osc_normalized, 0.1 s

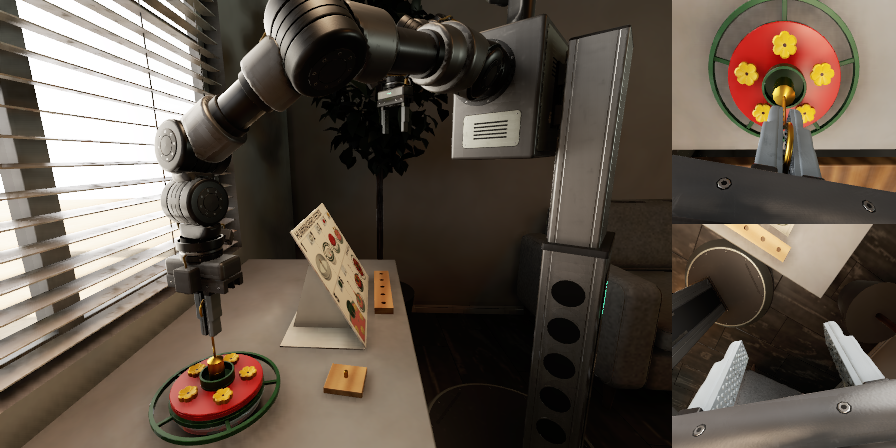R 388 26 496, 0 0 -100, 99 -15 0, 70. L 281 732 145, 0 0 -100, -91 -40 0, 4. Base. Camera -202 927 410, 68 -70 -20, -72 -69 -3

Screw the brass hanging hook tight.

[0.000, 0.000, 0.000, 0.000, 0.000, 0.000, -0.27, 0.000, 0.001, 0.004, 0.000, 0.000, 0.000, 0.20, 0.000, 0.000, 0.000]
